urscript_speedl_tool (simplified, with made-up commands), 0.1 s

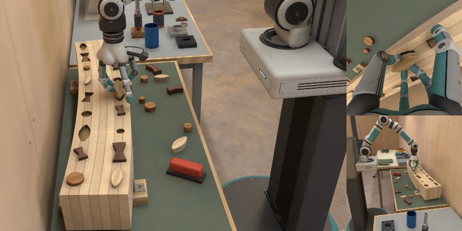R -169 643 1126, 0 100 0, -99 0 -17, 28, tips 0 -22 146, 89 -29 145, 13 18 146, -13 18 146, -89 -29 145. Base. Camera 826, 0 56 83, 100 0 0

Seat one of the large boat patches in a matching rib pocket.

speedl(in_tool([-0.005, -0.002, 0.015, 0.00, 0.00, 0.09]), a=5)
rq_move(234)
set_thumb([0.000, 0.000, 0.000])
set_index([0.000, 0.000, 0.000])
set_middle([0.000, 0.000, 0.000])
set_ring([0.000, 0.000, 0.000])
set_little([0.000, 0.000, 0.000])
set_base([0.000, 0.000, 0.00])
